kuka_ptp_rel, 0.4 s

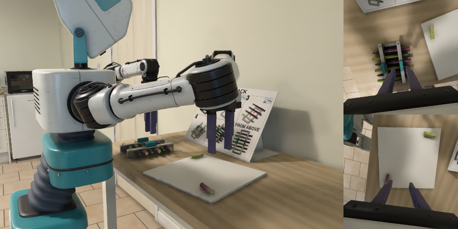R joints 114 61 -98 112 -75 98 -46, 407 -285 123, 0 0 -100, 99 12 0, 59. L joints 101 34 -84 117 104 -96 -95, 360 105 105, 0 0 -100, 1 -100 0, 36. Torso joints 307. Base. Camera -143 -948 376, 49 85 -18, 87 -50 0

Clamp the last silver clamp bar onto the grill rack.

L: PTP_REL {A1 0.88, A2 5.07, A3 1.60, A4 0.14, A5 1.45, A6 -2.39, A7 -2.85}
L: GRIP(41.4)
